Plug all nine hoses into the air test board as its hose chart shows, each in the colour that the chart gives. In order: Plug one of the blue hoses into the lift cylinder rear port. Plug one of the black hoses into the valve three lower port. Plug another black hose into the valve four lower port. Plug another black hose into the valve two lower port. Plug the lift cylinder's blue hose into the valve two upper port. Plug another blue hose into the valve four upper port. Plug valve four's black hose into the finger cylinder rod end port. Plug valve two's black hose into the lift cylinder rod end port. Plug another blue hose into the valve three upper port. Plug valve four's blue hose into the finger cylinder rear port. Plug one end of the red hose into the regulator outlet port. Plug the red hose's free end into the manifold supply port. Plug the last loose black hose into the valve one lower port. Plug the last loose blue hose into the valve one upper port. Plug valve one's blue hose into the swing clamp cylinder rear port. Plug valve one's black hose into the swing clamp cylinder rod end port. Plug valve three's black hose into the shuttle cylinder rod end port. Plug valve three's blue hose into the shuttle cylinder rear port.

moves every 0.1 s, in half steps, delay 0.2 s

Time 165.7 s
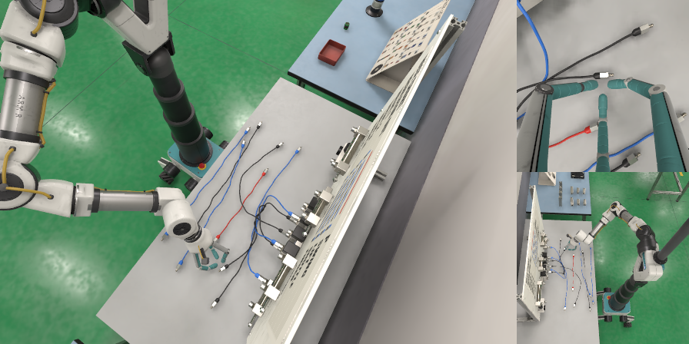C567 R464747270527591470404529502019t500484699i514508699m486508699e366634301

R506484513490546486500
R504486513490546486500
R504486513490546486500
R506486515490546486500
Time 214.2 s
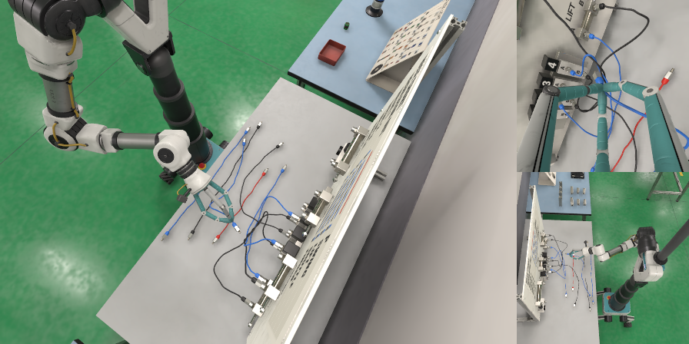C567 R477718301559560446456580541000t500495698i505503698m495502697e348685362

R579490528500468498500
R563490523500474498500
R546492517500482500500
R525494512500488500500
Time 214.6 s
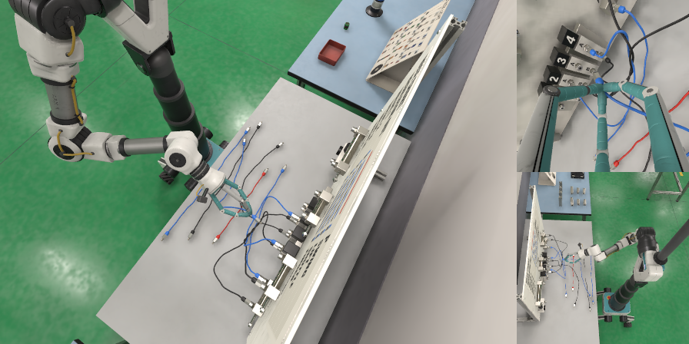C567 R492717306568560458449580531000t500495697i505503698m494502697e355684352

hold
R503496505
hold
hold
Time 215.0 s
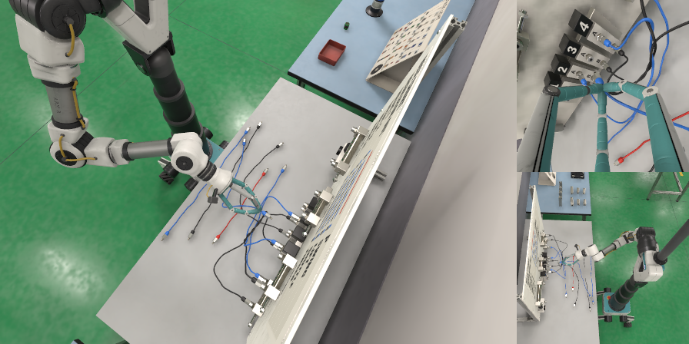C567 R498716309571560464446580527000t500495698i505503698m494502697e358683347

hold
hold
hold
R499496504
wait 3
R504504499499500496500
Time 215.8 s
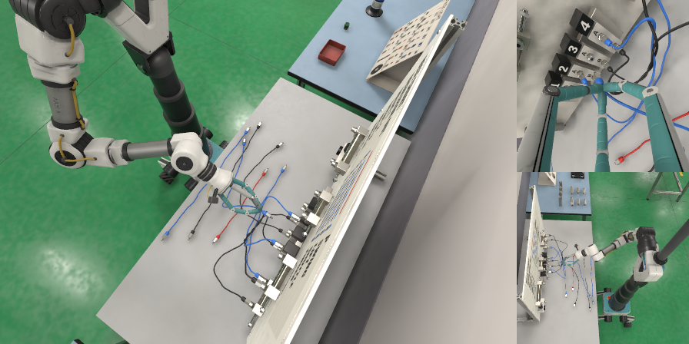C567 R499716309572560465446580527000t500495698i505503698m494502697e358683347

R511512494495500491500
R520526487490500484500
R529536482487500478500
R533542481485500478500
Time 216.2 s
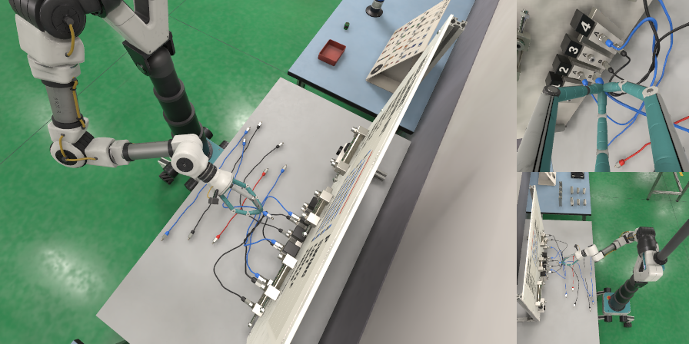C567 R500717308573558464448582526000t500495697i505503698m494502697e358683348

R533540481487500480500
R529530484e528522544
R522518489495500493500
R513506494
